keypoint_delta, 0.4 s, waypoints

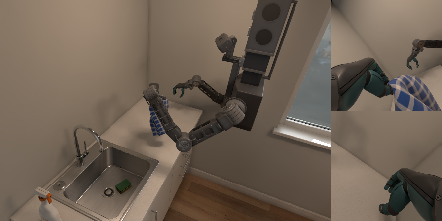R 164 944 1676, -20 98 10, -89 -22 41, 40, tips 15 19 124, 21 74 125, 4 75 125, -12 75 122. L -21 735 1290, 1 86 51, -8 51 -86, 4, tips 20 -32 126, 19 -51 126, 4 -50 125, -13 -47 121. Base. Camera 2060, 4 55 83, 100 -6 0

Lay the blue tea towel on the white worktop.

R504507498514501493504504494t500499500i500500500r500500500 L515528563532502490540508481t498470489i500516494m500505497r500500500 B500500500
